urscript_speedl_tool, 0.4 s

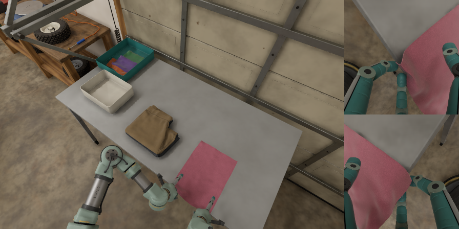R 167 1124 144, 29 87 40, -52 50 -70, 60, tips 0 -83 146, 13 8 147, -13 8 146. L 4 1126 264, 30 87 40, 52 -50 70, 60, tips 0 83 146, 14 -8 147, -14 -8 147. Base. Camera 1959, 0 83 56, 100 0 0

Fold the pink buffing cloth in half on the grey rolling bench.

speedl(in_tool([0.002, 0.000, -0.001, 0.00, 0.00, 0.00]), a=5) # right
rq_move(148) # right
set_thumb([0.000, 0.000, 0.000]) # right
set_index([0.000, 0.000, 0.000]) # right
set_middle([0.000, 0.000, 0.000]) # right
speedl(in_tool([-0.001, 0.000, -0.001, 0.00, 0.00, 0.00]), a=5) # left
rq_move(149) # left
set_thumb([0.000, -0.005, 0.001]) # left
set_index([0.000, 0.000, 0.000]) # left
set_middle([0.000, 0.000, 0.000]) # left
set_base([0.000, 0.000, 0.000])
